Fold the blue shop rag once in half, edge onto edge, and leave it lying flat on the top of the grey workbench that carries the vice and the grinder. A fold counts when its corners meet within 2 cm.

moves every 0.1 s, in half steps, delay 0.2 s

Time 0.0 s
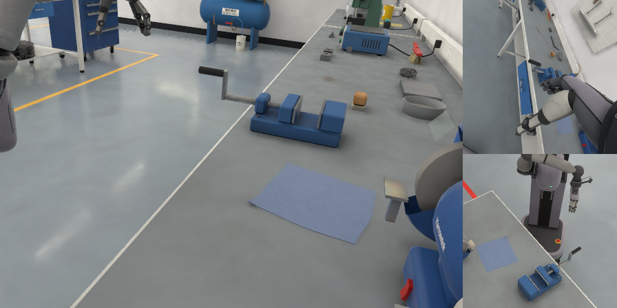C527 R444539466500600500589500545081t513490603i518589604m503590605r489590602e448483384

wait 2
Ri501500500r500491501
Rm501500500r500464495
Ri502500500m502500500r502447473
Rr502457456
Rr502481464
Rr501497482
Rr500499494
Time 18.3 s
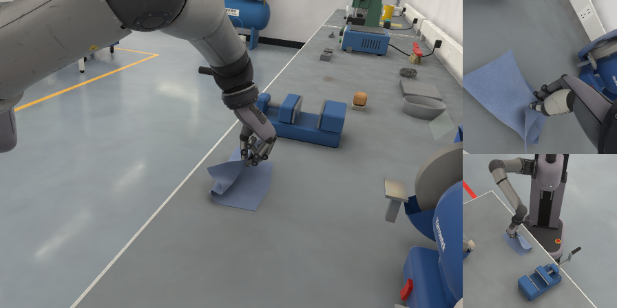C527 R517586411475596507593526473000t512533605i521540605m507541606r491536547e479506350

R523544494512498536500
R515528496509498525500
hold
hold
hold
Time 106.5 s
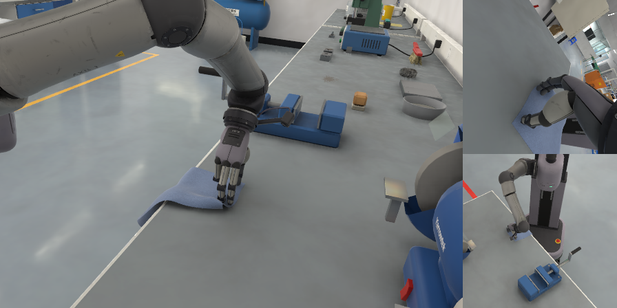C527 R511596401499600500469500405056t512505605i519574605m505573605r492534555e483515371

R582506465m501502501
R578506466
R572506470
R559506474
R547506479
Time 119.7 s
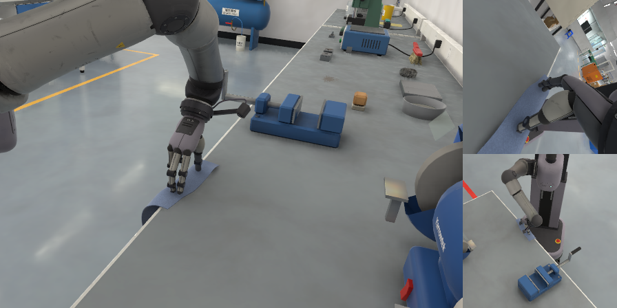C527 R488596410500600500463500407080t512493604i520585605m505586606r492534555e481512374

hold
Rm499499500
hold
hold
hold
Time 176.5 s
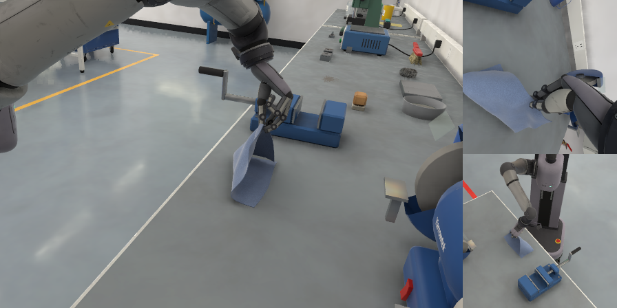C527 R524570419478593471597519486000t513535605i521541605m505544608r492536547e477503369

hold
hold
hold
hold
hold
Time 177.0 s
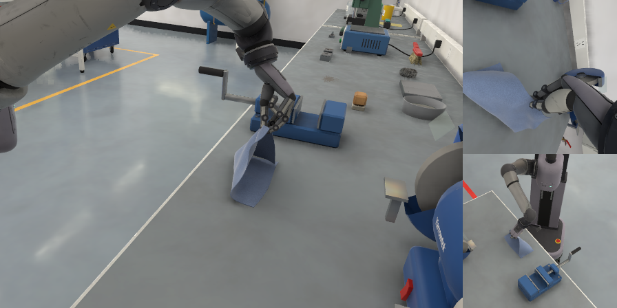C527 R524570419476592470597520484000t513535605i521541605m505544608r492536547e477504371

hold
hold
R505512507498512502500
R509528513493520505500
R509546513493526507500
R505556509497522508500
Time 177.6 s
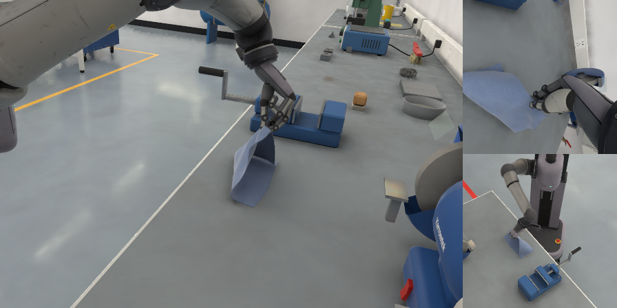C527 R524570419476592471597520483000t513535605i521541605m505544608r492536547e477504371

R502562500499518508500
R499562494503512508500
R497556490505508509500
R498548486509504511500
R495540475515502514500
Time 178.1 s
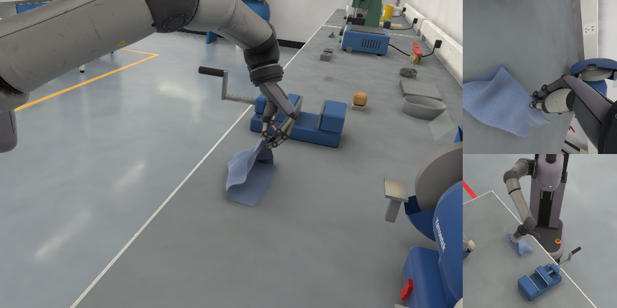C527 R526580420467590472592525470000t513535605i521542605m505544608r492536547e480512377

R494534467522500517500
R493528455530498521500
R491522451534496522500
R492514461528496517500
hold
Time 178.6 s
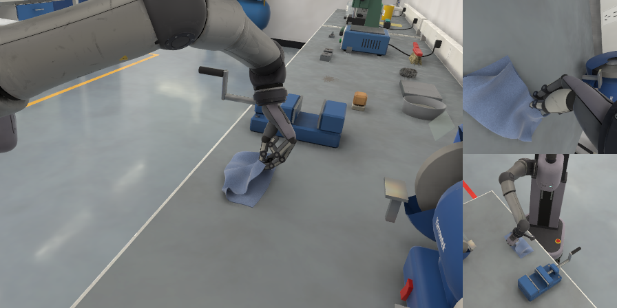C527 R525589416458589482589536472000t513535605i521542605m505544608r492536547e483515369

hold
R498498500502500502500
hold
hold
hold
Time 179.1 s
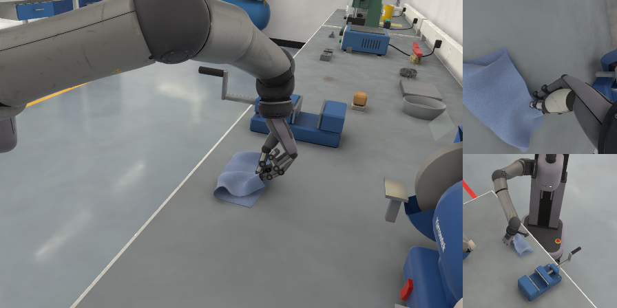C527 R524591411452587492586546478000t512535605i521542605m505544608r492536547e484516360

hold
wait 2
R495500487508506501500
R493504475516510500500
R490506463522516500500
R489508458522518500500
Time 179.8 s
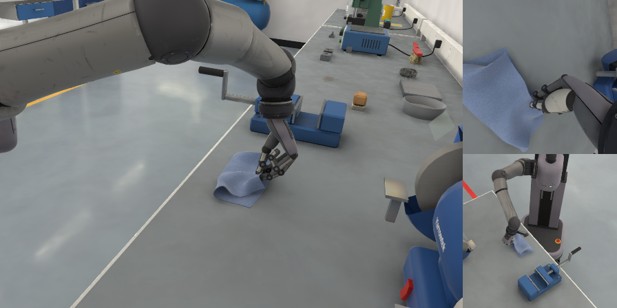C527 R524591411451587494586547478000t512535605i521542605m505544608r492536547e485517359

R487510458520520500500
R488510462518518500500
R491506473514514502500
R494504485508508501500
hold
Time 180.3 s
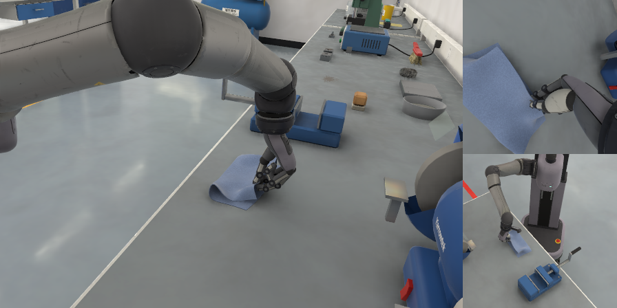C527 R522593404451587512583550475000t512535605i521542605m505544608r492536547e483517346

hold
R498498500
hold
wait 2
R493496505493488493500
R487496509487474487500
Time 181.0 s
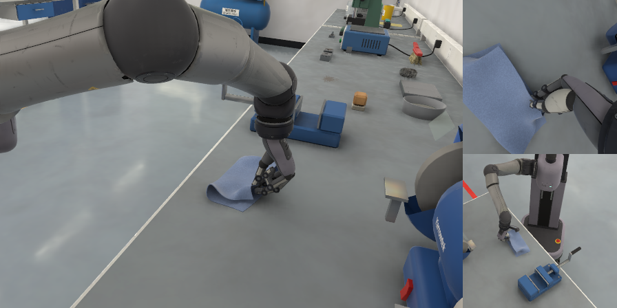C527 R522593402451586515582551474000t512535605i521542605m505544608r492536547e483517343

R483494512484466480500
R480492514484462478500
R480490514486464478500
R480490514486466478500
R480490514488470481500
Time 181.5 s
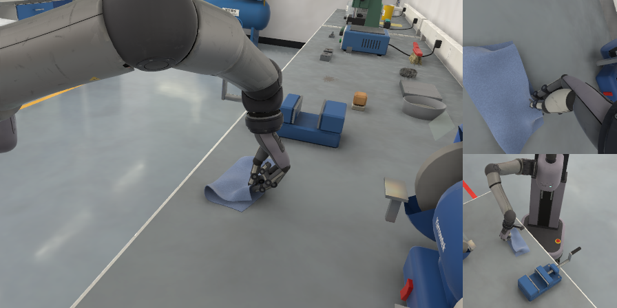C527 R520592403459591501590541485000t512535605i521542605m505544608r492536547e482515345

R480488514490472481500
R480488514492476483500
R480486514494478483500
R480486516496480485500
R480486516497482488500
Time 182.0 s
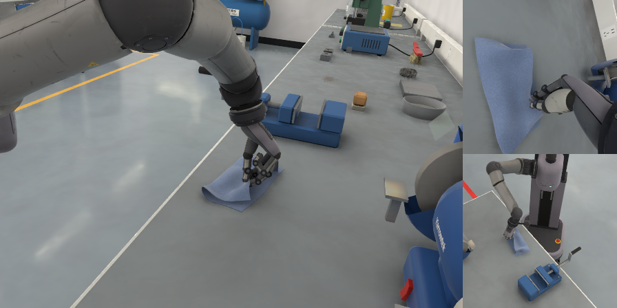C527 R517591405472595487596528501000t512535605i521541605m505544608r492536547e481511346

R480486516497486490500
R482484514497488490500
R482484516499490492500
R482484516499492494500
R482484516
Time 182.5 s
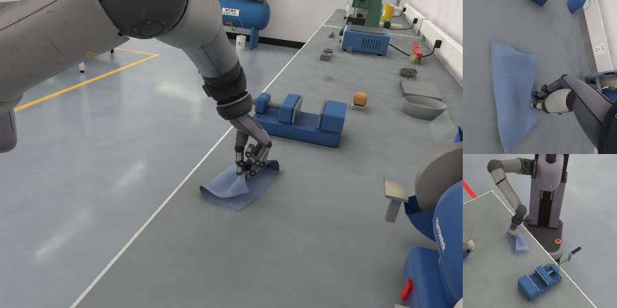C527 R514588408481597482597521510000t512534605i521541605m505544608r492536547e479508347

R484484516
R484482518
R486480519502502500500
R486478521504504502500
R487476523506506503500
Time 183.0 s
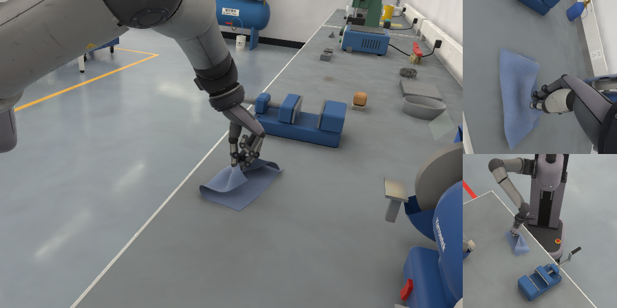C527 R511586411484597482597519513000t512534605i521541605m505544608r492536547e478506349

R487474527508510505500
R489472529509512507500
R489470529511514509500
R490468531513516510500
R490468531513520511500
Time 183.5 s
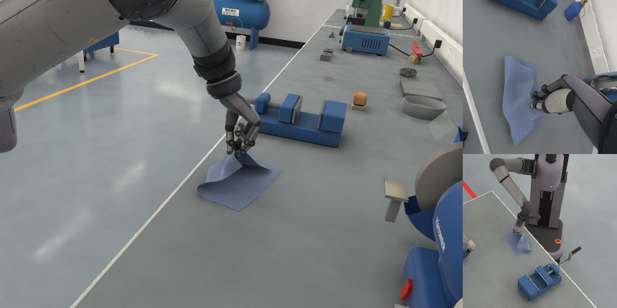C527 R509581416480597487597521509000t512534605i521541605m505544608r492536547e478504351

R490468531513522511500
R493476523509516509500
hold
hold
hold
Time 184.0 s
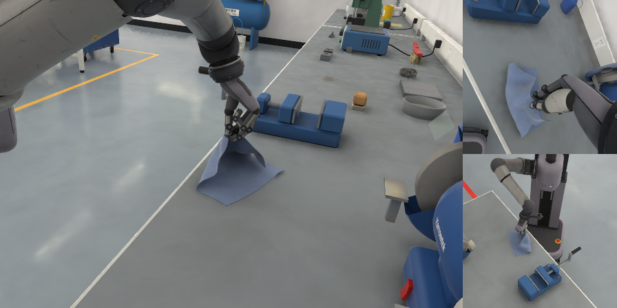C527 R507576421472596497596528499000t512534605i521541605m505544608r492536547e477503352

hold
hold
hold
hold
hold
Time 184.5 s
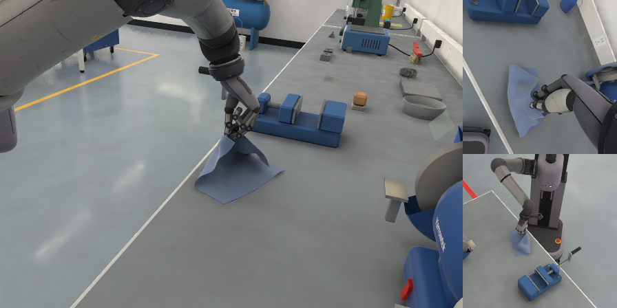C527 R507575422472596498596528498000t512534605i521541605m505544608r492536547e477503353

hold
hold
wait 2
R499482494492512497500
R499468488484522496500
R502456486477528493500
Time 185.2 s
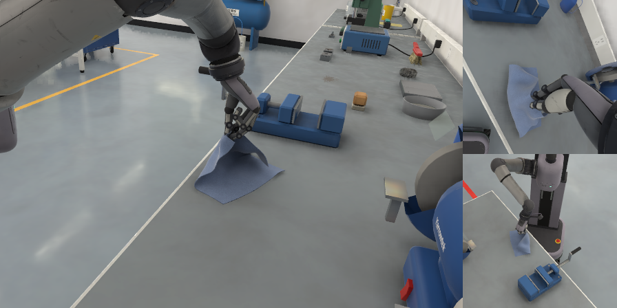C527 R507575422472596498596528498000t512534605i521541605m505544608r492536547e477503353

R502456486473526491500
R507462491471520489500
R509468493471514489500
R514478498471506487500
R516484500470502485500
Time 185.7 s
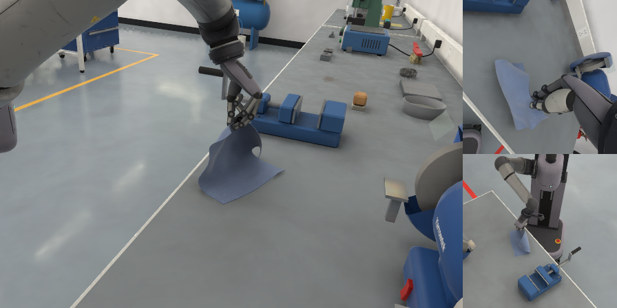C527 R508568419476596488595521479000t512534605i521541605m505544608r492536547e475499358

R522490504470498483500
R525494507468494478500
R529496509468492476500
R533496512467488472500
R536496516469486468500
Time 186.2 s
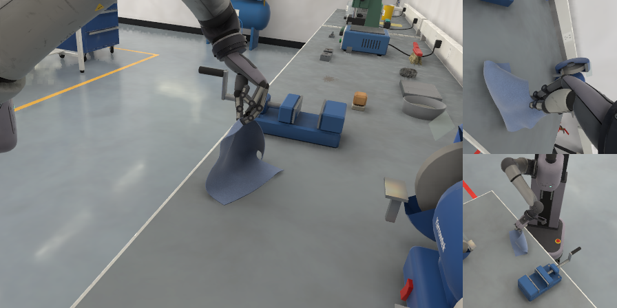C527 R513566418486594469597507476000t512534605i521541605m505544608r492536547e473497368

R536496518471482469500
R526498515479486475500
hold
hold
hold
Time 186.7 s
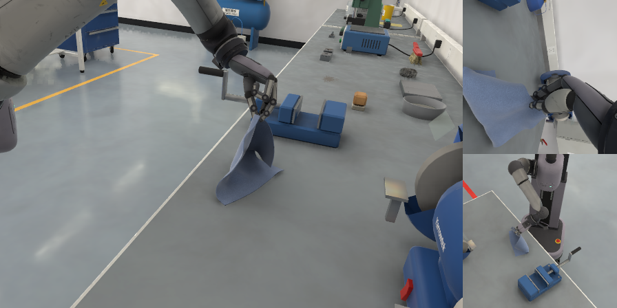C527 R520565420506587451598485486000t512534606i521541605m505544607r492536547e471498379

hold
hold
hold
hold
hold
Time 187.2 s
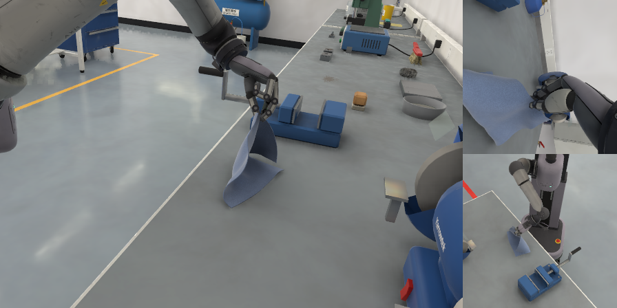C527 R521565420508586450598483487000t512534606i521541605m505544607r492536547e470499380

hold
hold
hold
hold
hold
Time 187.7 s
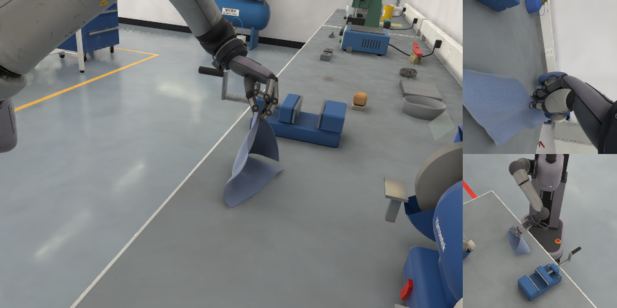C527 R521565420508586450598483487000t512534606i521541605m505544607r492536547e470499380

R530502501495506508500
R558504502490514515500
R570508502490516521500
R560510501493512523500
R537516496497506524500
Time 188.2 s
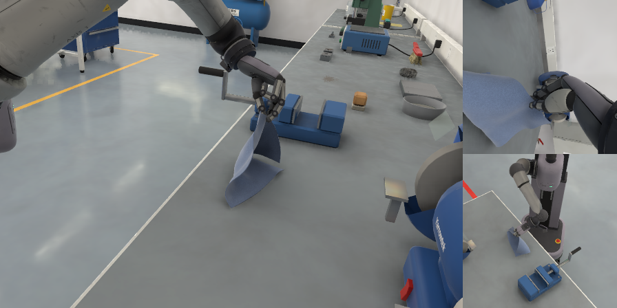C527 R525565420502585448598487483000t513534606i521541605m505544607r492536547e471501382

R513522491501500524500
R491534487505494525500
R476544481507490525500
R457556475509484527500
R443558471509482525500
